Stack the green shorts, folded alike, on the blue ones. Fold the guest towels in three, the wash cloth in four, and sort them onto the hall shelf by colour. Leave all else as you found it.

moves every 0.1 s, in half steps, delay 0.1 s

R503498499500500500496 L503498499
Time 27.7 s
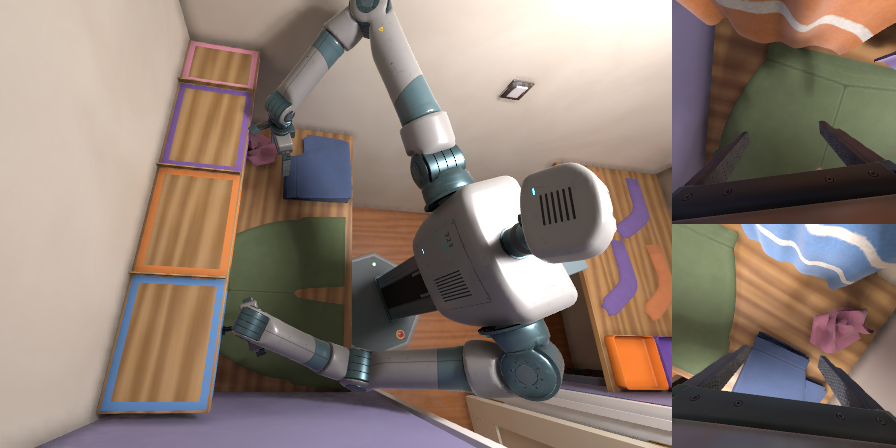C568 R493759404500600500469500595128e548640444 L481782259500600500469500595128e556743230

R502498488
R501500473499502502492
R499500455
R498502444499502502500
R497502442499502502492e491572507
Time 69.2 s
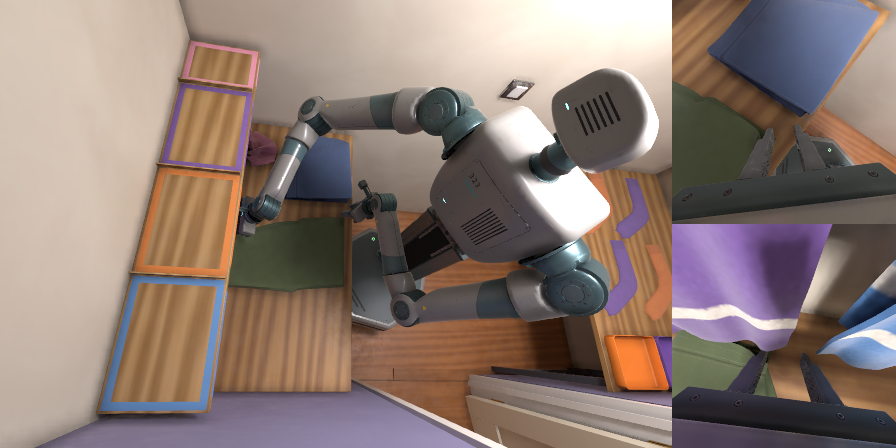C568 R447795349443582501502500600060e522717421 L561796373474593528572500569037e598741272

R543472498500500494500 L486470480500506500500
R541472498500500494500 L483470477500506500500
R540472499500500494500 L480470472500506500500
R540474499500500494500 L475470468500506500505
R538474501500500494500 L472470465500506500500
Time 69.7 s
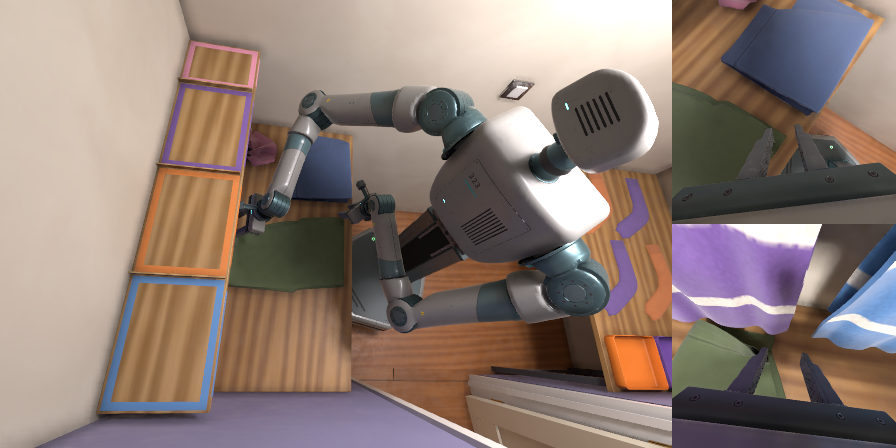C568 R456789349446584501502500600060e523715426 L557790368475593529575499566040e594738267

R535476502500500494500 L468472463499506502503
R534476501500500494500 L467474461
R534476501 L465476456500506500500
R532476501500500494500 L462480451500506500500
R529478502 L459480447500506500505
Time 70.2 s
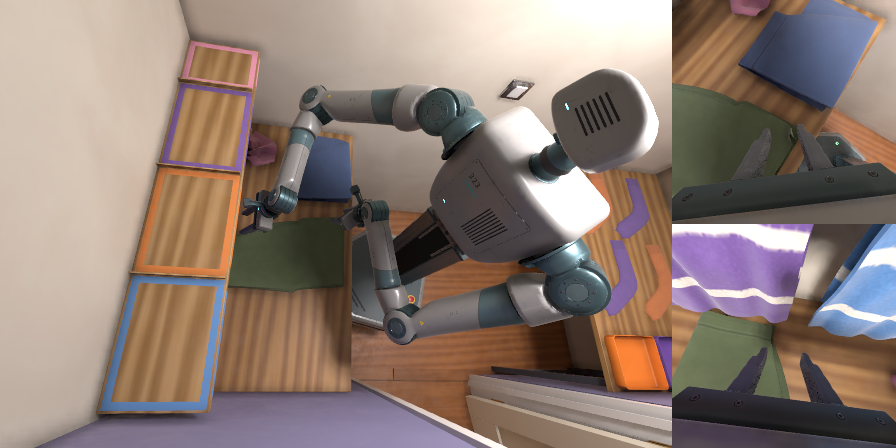C568 R464784349450587501502500600060e523713429 L550784360476593530578500563048e589734259

R527480501500500494500 L458482445500506500500
R527484503500500494500 L453484441500506500503e480466448
R525484502500500494500 L449486440e480464448
R522484504500500494500 L444488436500504500500
R520486503 L441488433500506500500
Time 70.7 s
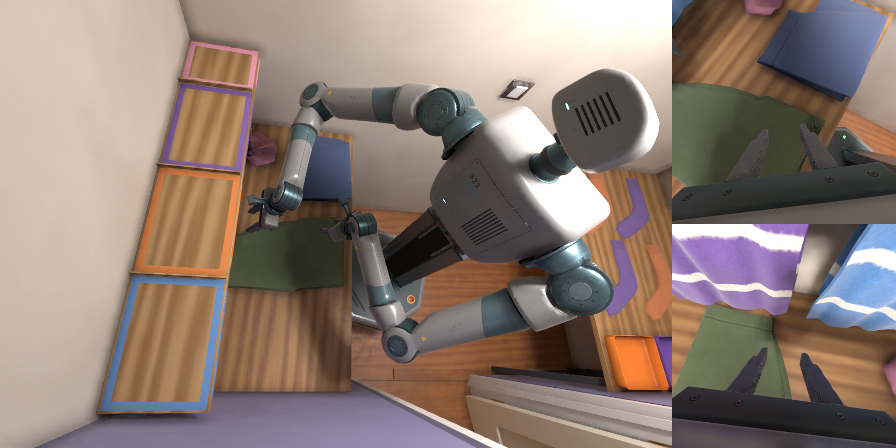C568 R469780350454589501502500600060e523711431 L541780349478593531581500559056e585727248

R516490503499500496500 L442490431500506500504
R512494502499500496500 L452492438
R508494501501500496500 L465496449499502502500
L481498470
hold
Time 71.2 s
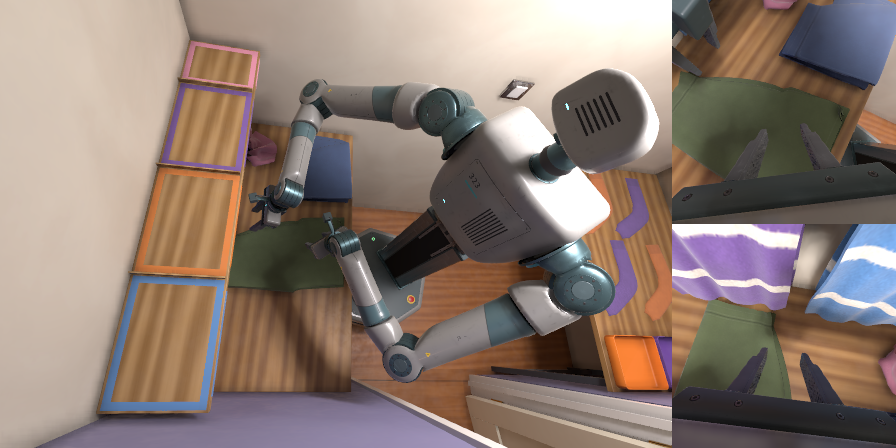C568 R473778350457590501502500600060e523710432 L527779333479593532583499556060e583720238

hold
hold
hold
R502498494 L501498496 B499500499
R498498489 L498498493 B498500497
R496496482500498500500 L496498486500498500500 B496500495
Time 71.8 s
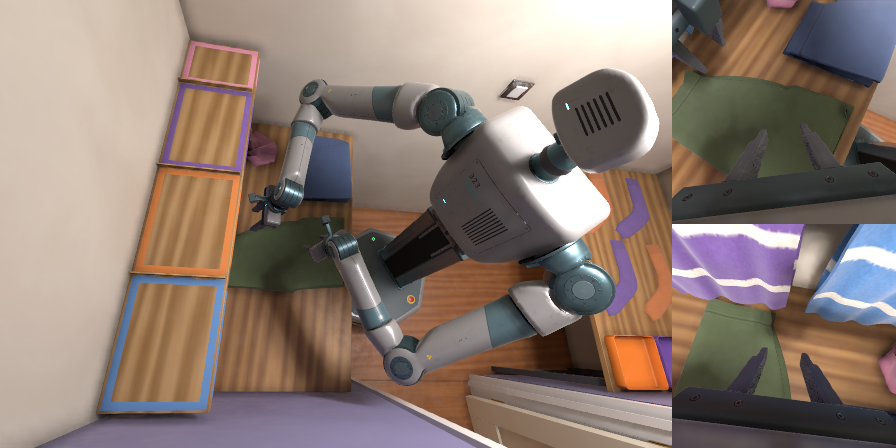C568 R473778350458591501502499600060e523710431 L526779332479593531583500556060e583720237

R492496476500496500500 L494498481 B495500493
R487496470500496500500 L492498476500496500500 B493500491
R484498462500496500500 L487498472500494500500 B492500489
R481498453500494500500 L484498467500494500500 B491500488
R478498448500492500500e476508453 L482498460500494500500 B489500486
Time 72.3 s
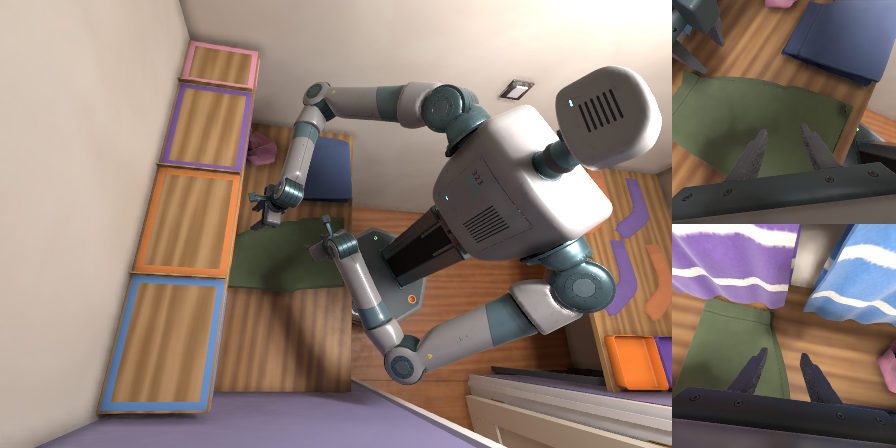C568 R473778351458591502503499600060e526712431 L526779332479593532583500555060e583719238

R476498443500492500500 L480498455502492501500 B488500484
R473496439499492502500 L479498452502492501500 B487501482
R471496432499492502500 L476498449499492502500 B486501481
R468496427499490502500 L473498444499490502500 B485500481
R468496423500490500500 L473496444500490500500 B485500480
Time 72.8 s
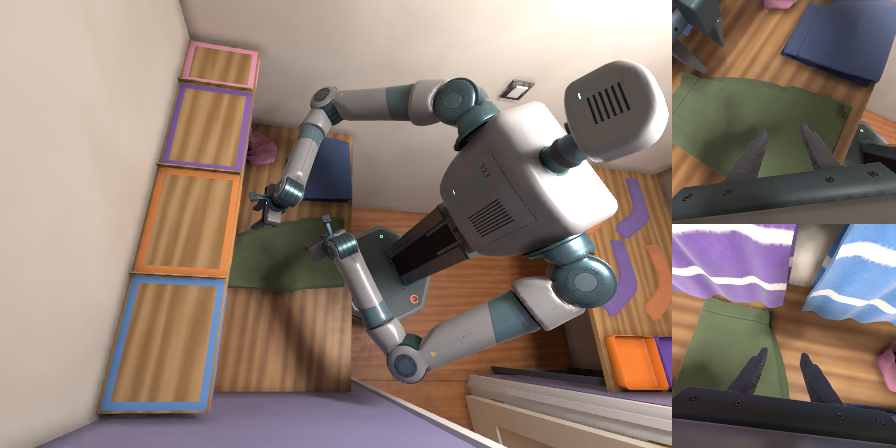C568 R473778352458591502503499600060e533714430 L527779332480592532584499555060e585718238

R466498422500490500500 L472498441500490500500 B485500479
R465496420500490500500 L470498441500490500500 B484500478
R464496417499490502500 L470500436500490500500 B483500478
R465496418499490502500e469496425 L471498437500490500500 B483501477
R465496418499488502500 L471496437499490502500 B484501477
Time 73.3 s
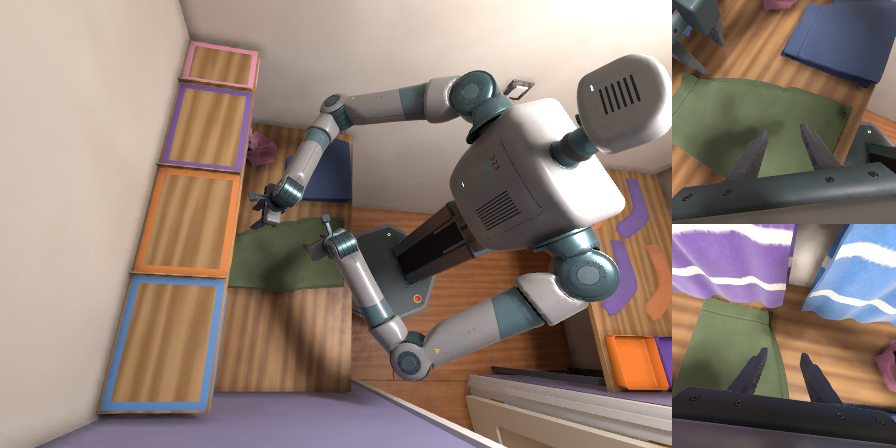C568 R473778352459591502503499600060e541716426 L526779333480592532584499555060e586715240

R464496417499488502500 L471496437499488502500 B484501478
R463496419500490500500 L469498438500488500500e505484468 B484500479
R466496422500490500500 L472500441500490500500 B484500479
R467496427499490502500 L471498443500490500500 B485500480
R470498430499490502500 L474498446500490500500 B486500481
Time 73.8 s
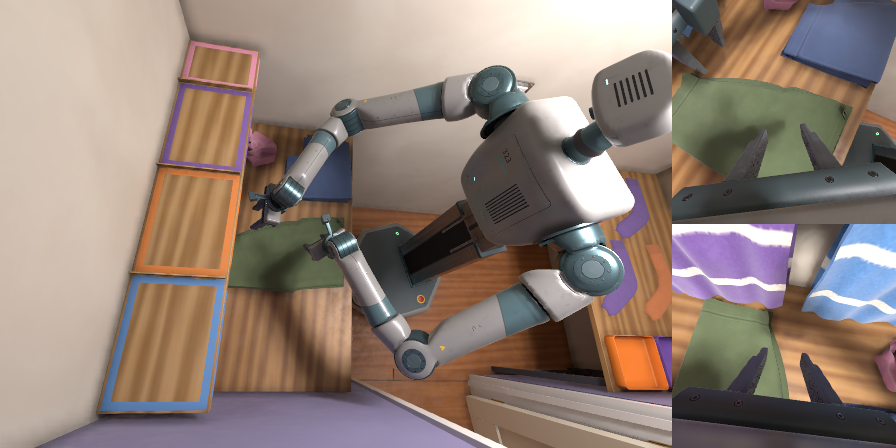C568 R473778352458591502503499600060e549715421 L526779333479592532584500555060e588712241

R471496432499492502500 L476498449500492500500 B487500482
R473496438500492500500 L477498452500492500500 B488501483
R474496442500492500500 L479498457500492500500 B489501485
R478498448500494500500 L482498460 B490500486
R480496455499494502500 L485498465499494502500 B491500488
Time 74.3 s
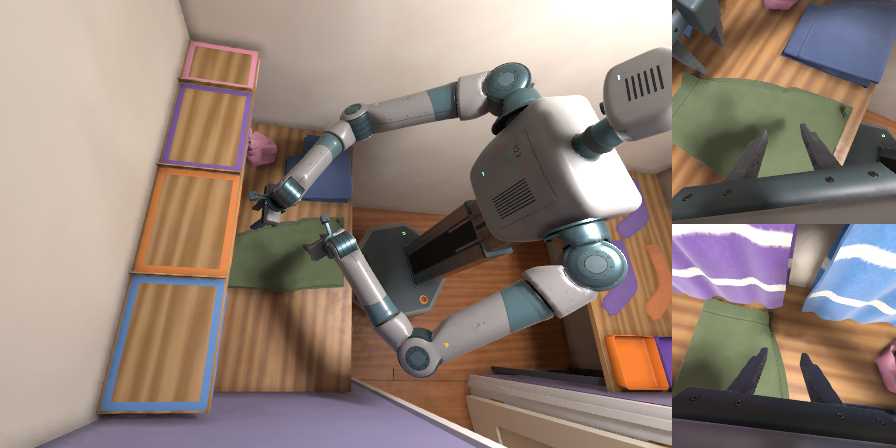C568 R473778352458591502503499600060e556713416 L526779333480592532584499555060e589711242

R484496462 L487498472 B492500490
R488496468499496502500 L489498477500496500500 B494500492
R492498476500496500500 L491498482500496500500 B495500494
R493498485 L494498487 B497500496
R497498490 B499500498
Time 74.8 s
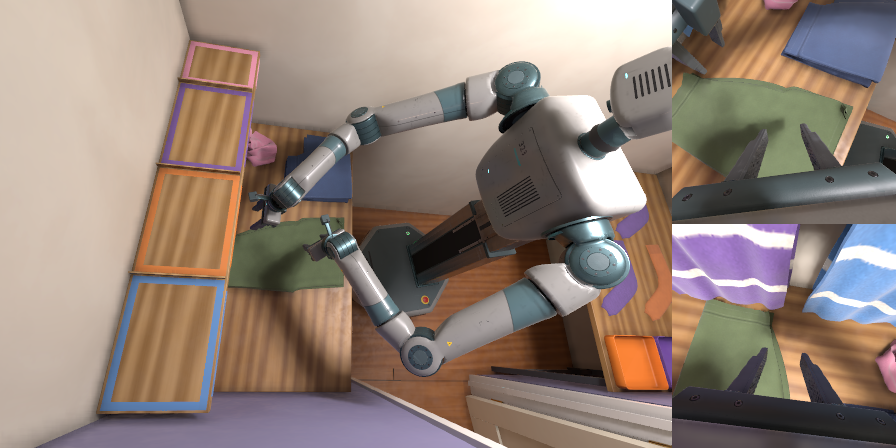C568 R473778351458591502503499600060e560711412 L526779332479592532584500555060e590710243

hold
hold
hold
hold
hold
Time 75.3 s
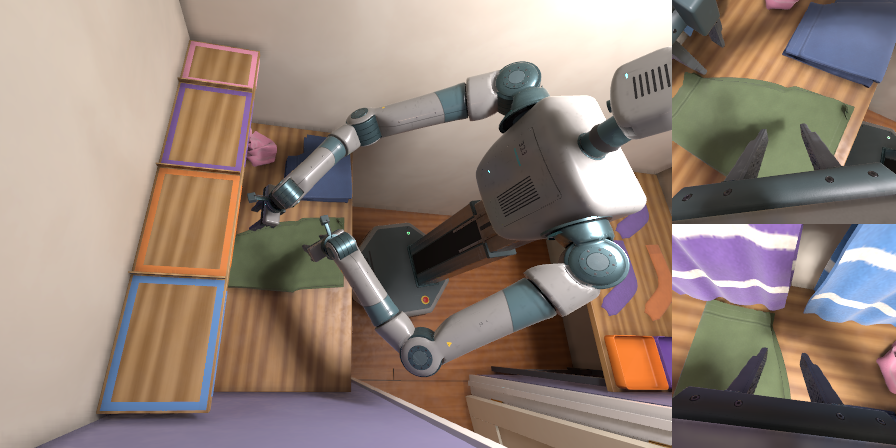C568 R472778351458591502503499600060e560711411 L525779332479592532583500555060e590710242

R502492501 L502492501
R502478501e498480493 L502478501e497482503
R502460501e498462493 L502462501e497464503
R502450501e499450491 L502452501e499452504
R504456499e499452491 L503456499e499456504
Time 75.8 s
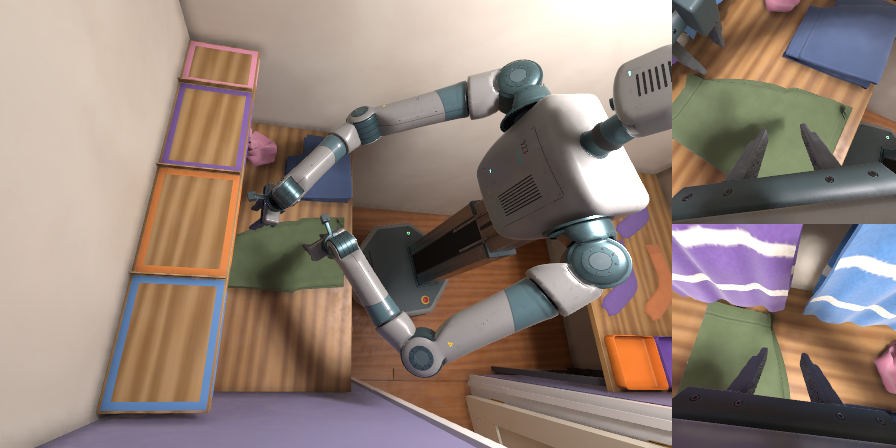C568 R472775351458591502503499600060e560708411 L525775332479592532583500555060e590707242

R504472499e499468491 L502472501e499472504
L502488501
hold
hold
hold
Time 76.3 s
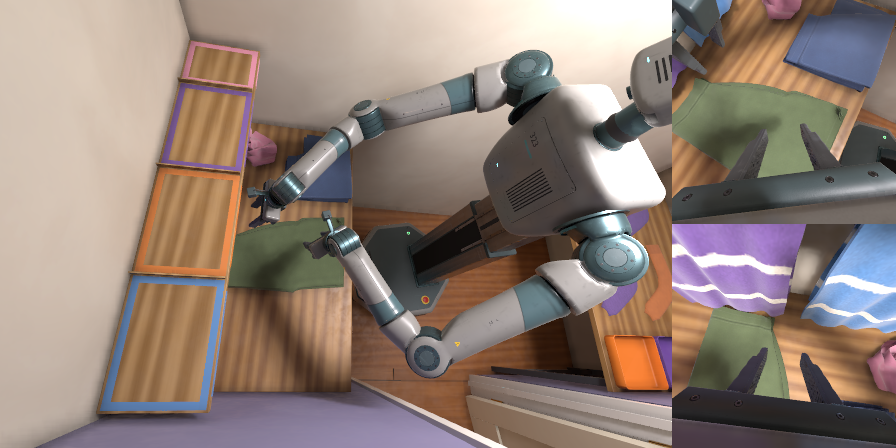C568 R472769351458591502503499600060e560702411 L526770332479592532583500555060e590701243

hold
L497506490500506500500
L488516479498512499504
L478530465496520499500
L471538456494526500500
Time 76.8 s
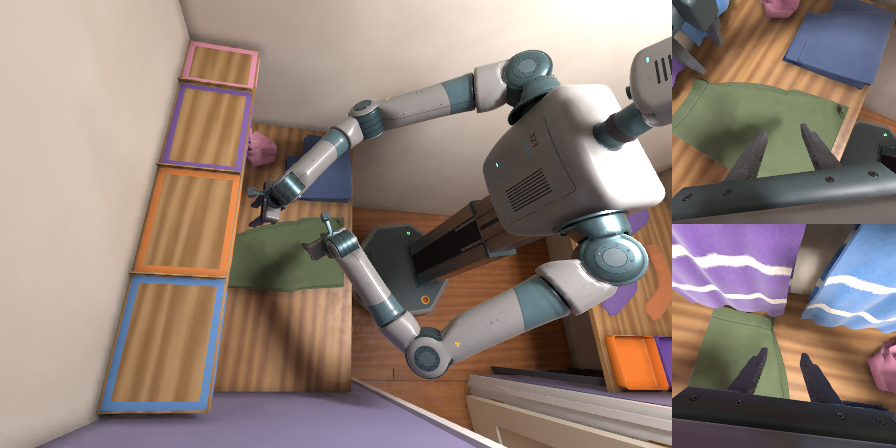C568 R473769351458591502503499600060e560702411 L525771331480593532585500552064e590700242

L467544450494530500500
L466546448492532499500
L469544444492532497500
L469542444492532497503
L469540444494530500500
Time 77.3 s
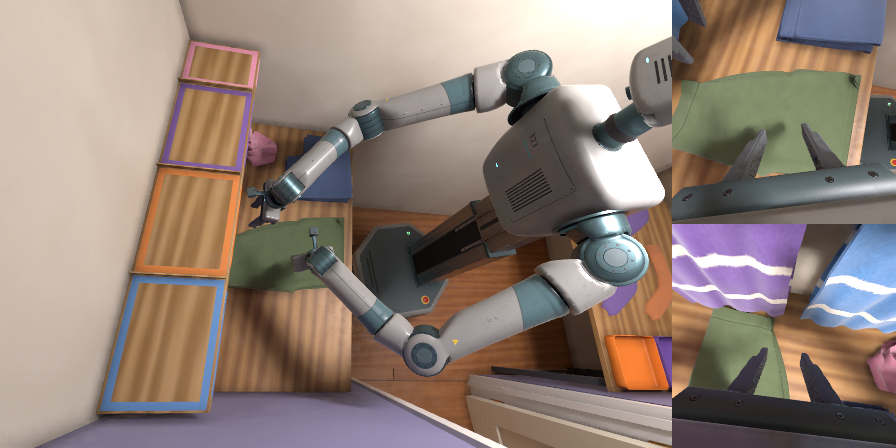C568 R472769351458591502503499600060e560702411 L518780321488594531594501534064e588698244

L468542446494530500500
L469544444494532500496
L468544446492532499500
L474536453494526500500
L483524464494520500500
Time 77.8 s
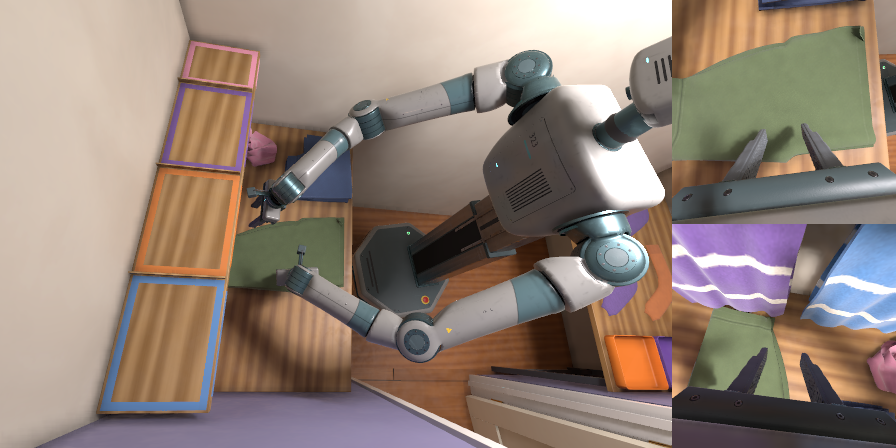C568 R472769351458591502503499600060e560702411 L509792307498596529600500507063e583698253

L492512480
hold
L501498498
L503496499499500502500
R502498501
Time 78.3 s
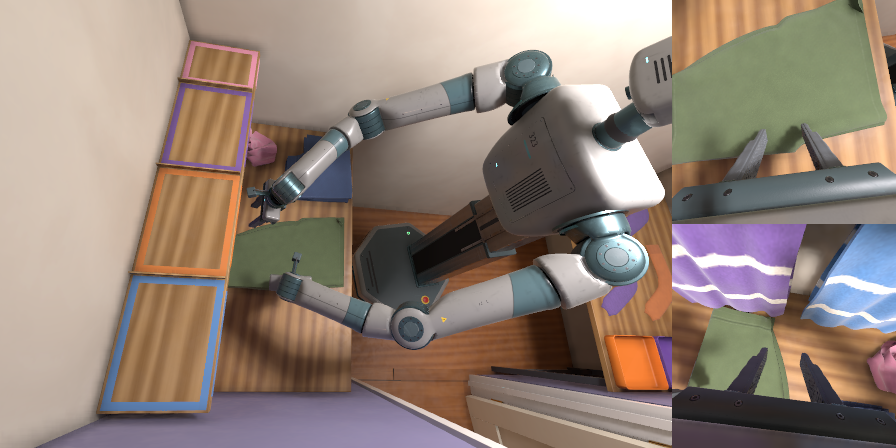C568 R472769351458591502503499600060e560702411 L507796302501597526600500498063e581697258

hold
hold
R503496499500502500500
R504494495496506501500
R504494489492514499500e505508479
R506492483487522500500e511518468
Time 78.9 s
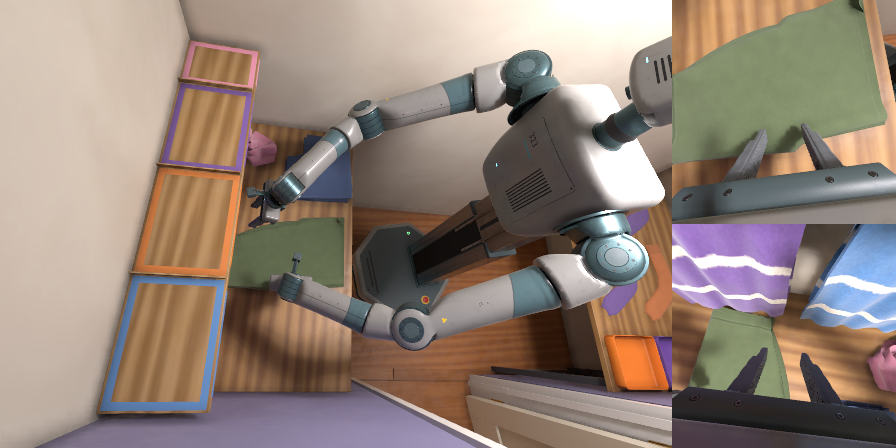C568 R472769350458591502504500600060e560702411 L507796302501597526600500498063e581697258

R508492477485530499500e515522459
R512492477482538498500e519526454
R516498478478546496500e522530449
R521502484477554494500e528532444
R527510488475560491500e534534440
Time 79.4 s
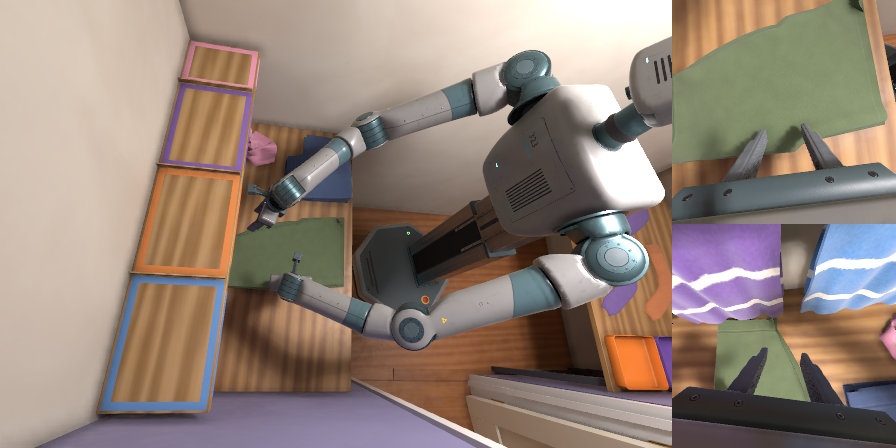C568 R474768346460592500525511596060e564707403 L507796302501597526600500498063e581697258

R536518496477564488500e537534437
R544530503476568485500e541536438
R554540509479572482500e543534439
R563548514482572479500e545532439
R571554516485570476500e544528441
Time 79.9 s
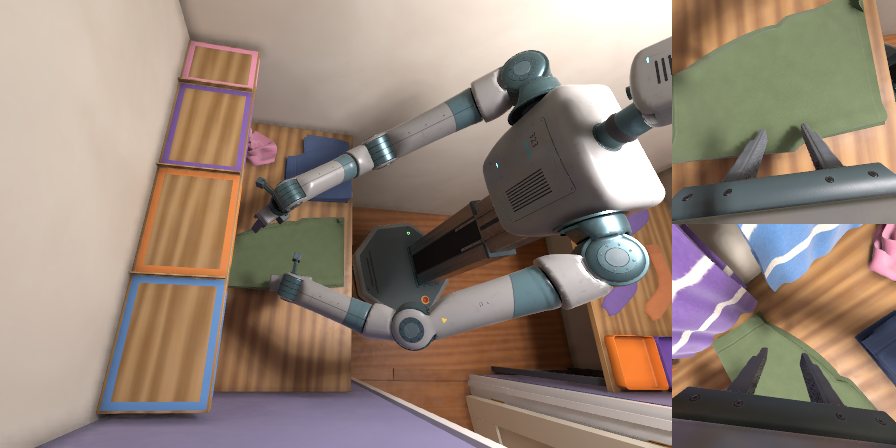C568 R482773345470596500573523565060e574717391 L507796302501597526600500498063e581697258

R574558518488566474500e542524447
R576558518490560475500e540520453
R577554517493554476500e536516458
R571548515497546480500e532512465
R562538511498538482500e523508472
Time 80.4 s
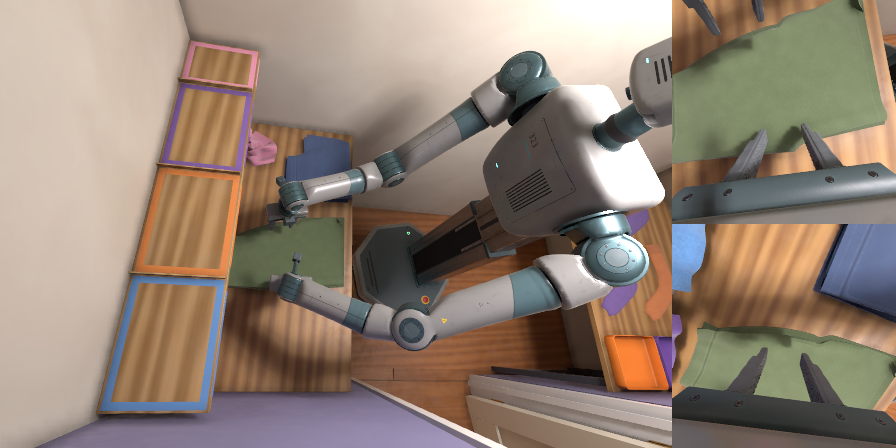C568 R498786349490599500598510519060e585723380 L507795302501597526600500498063e581697258

R548528508499528485500e514502479
R532518507500518489500
R516508503
hold
hold
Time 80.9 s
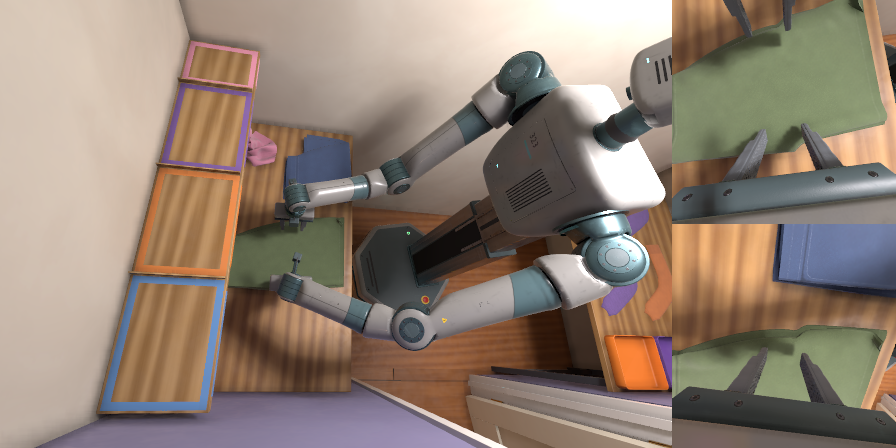C568 R507793350500600499600500498060e589725376 L507796302501597526600500498063e581697258

hold
hold
R503498503
R502498505
hold
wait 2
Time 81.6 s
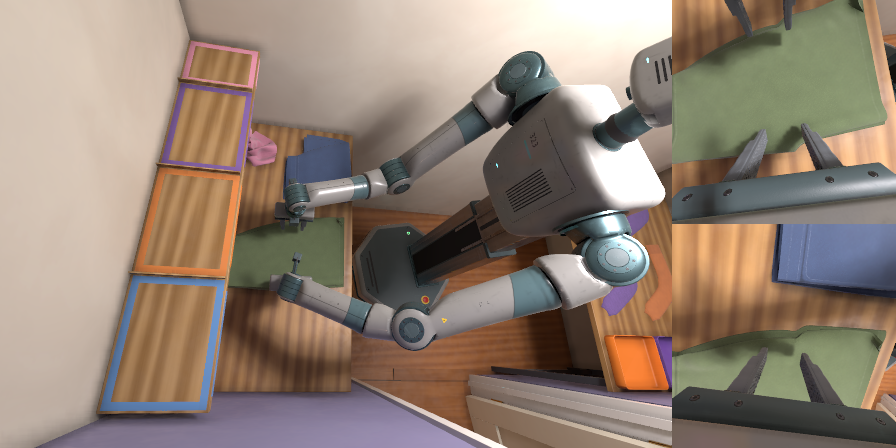C568 R507793351500600500600500498060e589725376 L507796302501597526600500498063e581697258

R501504503 L502500501
R501510503499500502505 L502506501
R501520503 L503512503
R503526503 L503518503
R503530503 L503520503
R501530503 L503520503
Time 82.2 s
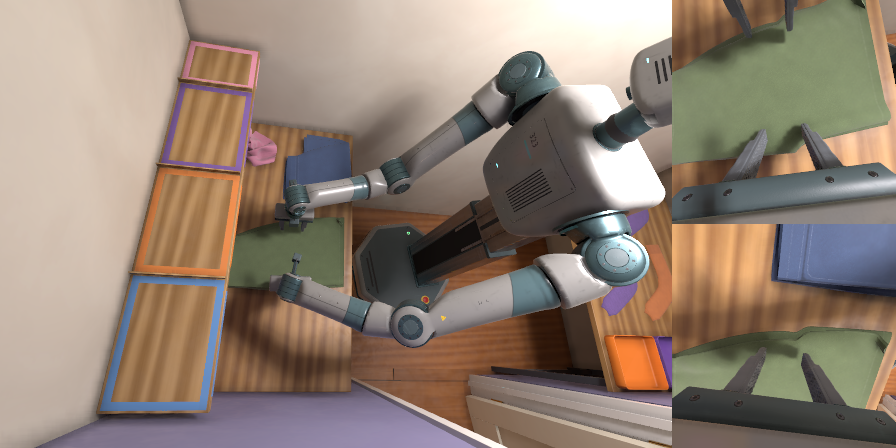C568 R507796351500600499600500498065e590726376 L506797302501597526600500498063e581698260

R501526503 L503516503
R501518503502500501503 L504510501
L504504501
R504502501499500502495
hold
